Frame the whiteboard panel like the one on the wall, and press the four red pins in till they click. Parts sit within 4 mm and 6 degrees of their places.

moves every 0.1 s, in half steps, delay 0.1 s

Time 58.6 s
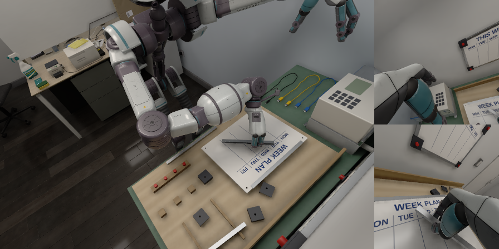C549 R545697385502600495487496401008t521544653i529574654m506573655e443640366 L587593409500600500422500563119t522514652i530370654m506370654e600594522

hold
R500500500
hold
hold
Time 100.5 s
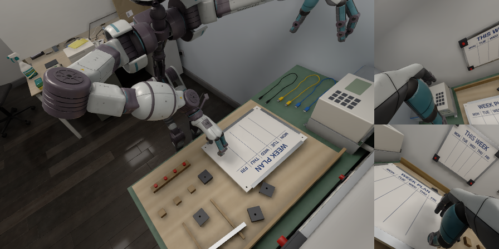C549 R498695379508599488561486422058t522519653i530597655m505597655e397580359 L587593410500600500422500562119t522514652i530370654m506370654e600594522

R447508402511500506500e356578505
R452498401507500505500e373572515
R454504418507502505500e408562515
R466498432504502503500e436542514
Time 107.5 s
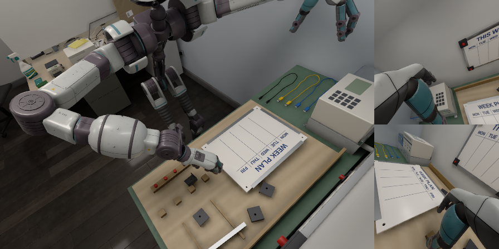C549 R487696354500599510597502476047t522512653i522603655m508555593e354599363 L587593410500600500422500562119t522514652i530370654m506370654e600594522

R472500485513458498500t499500500i500498500e485562501
R468502484515454499500t500504500e503546496
R468506486518448501500e518536491
R470498484518444501500t500502500i500498500e535526486
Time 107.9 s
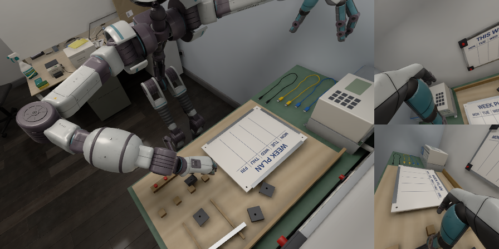C549 R482696352497598518600502502046t521512653i521601655m508555593e351611363 L587593409500600500422500562119t522514652i530370654m506370654e600594522

R468502486518444503500t500507499i500492499m500500498e550520481
R468504484517444507500t500499500i500499500m500500501e561516479
R470502484515446509500t500501500m500500501e567512478
R476502487513456509500i500504500e563508481
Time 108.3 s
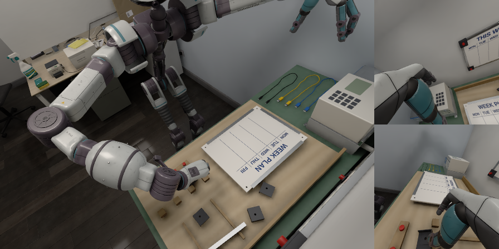C549 R474696348485595528589501545036t521518653i521595654m508555592e359616360 L587593409500600500422500562119t522514652i530370654m506370654e600594522

R481502492509468506500
R489502496505480505500
R494502499
hold
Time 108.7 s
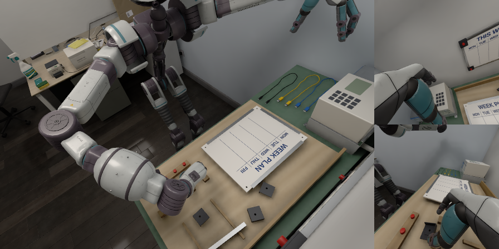C549 R469697346475592530576500565039t521517653i521599654m508555593e368617358 L587593409500600500422500562119t522514652i530370654m506370654e600593522

hold
hold
R498520498500502502500
R499540496502502502500
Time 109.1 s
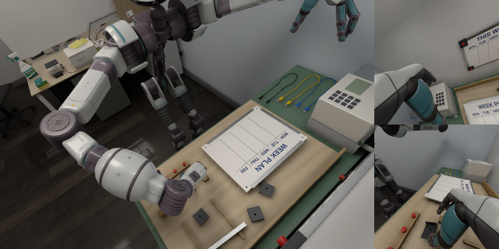C549 R469697346474592529575500566039t521517653i521599654m508555593e369617357 L587593409500600500422500562119t522514652i530370654m506370654e600593522

R498550498502502502500
R500546498e515514497
R500534500
R500520500
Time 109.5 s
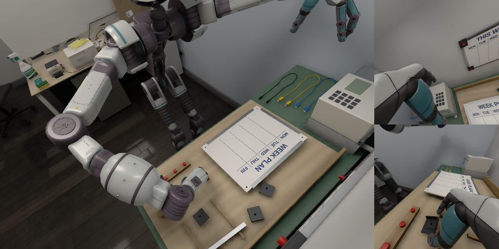C549 R469707346473591531576501565039t521517653i521599654m508555593e371621357 L587593409500600500422500562119t522514652i530370654m506370654e600593522

hold
hold
R500500500
hold
Rt500502500i500498500
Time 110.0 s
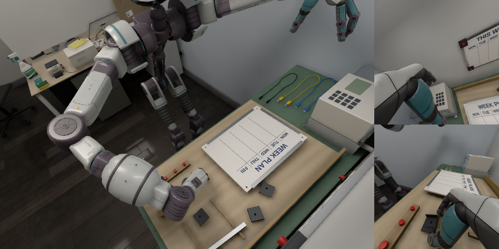C549 R469708346473591531576501565039t521517653i521599654m508555593e372622357 L587593409500600500422500562119t522514652i530370654m506370654e600593522

Rt500506500i500495500
hold
Ri500495500
Rt500504500i500496500
Ri500496500
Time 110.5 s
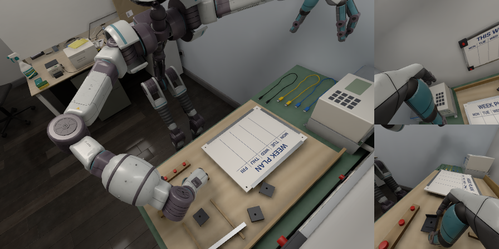C549 R469708346473591530576501565032t521522653i522594654m508555593e372622357 L587593409500600500422500562119t522514652i530370654m506370654e600593522

Rt500504500i500496500
Rt501500500i500499500
Rt501504499i501496499m500500498
Rt501509499i501491499m500499496
